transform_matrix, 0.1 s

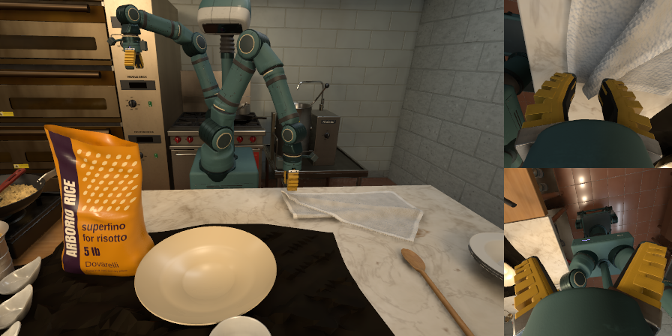R 390 48 448, 0 0 -100, 0 -100 0, 87. L -219 370 59, 0 0 -100, 0 100 0, 32. Camera 5 1302 490, -8 -93 -36, -100 8 2
right matrix: 1.000 0.000 0.000 0.390 0.000 -1.000 0.000 0.048 0.000 0.000 -1.000 0.448; gripper: 0.087
left matrix: -1.000 0.002 -0.004 -0.219 0.002 1.000 -0.001 0.370 0.004 -0.001 -1.000 0.059; gripper: 0.032

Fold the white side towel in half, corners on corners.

left matrix: -0.999 0.036 0.004 -0.233 0.036 0.999 0.002 0.377 -0.004 0.002 -1.000 0.087; gripper: 0.030
